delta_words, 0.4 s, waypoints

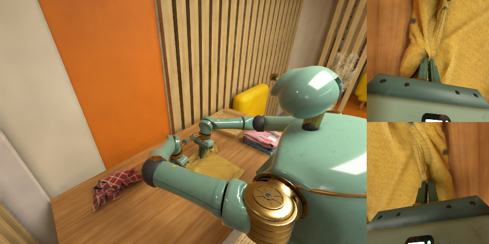R 61 692 783, -18 97 -17, -67 0 75, 5. L -48 693 690, 18 97 16, 66 0 -75, 5. Base. Camera 1477, -3 50 87, 100 6 0

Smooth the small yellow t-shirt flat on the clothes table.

R up 1 tipaway 0 close 2 L left 1 up 2 away 1 tipaway 0 close 1 B500499500
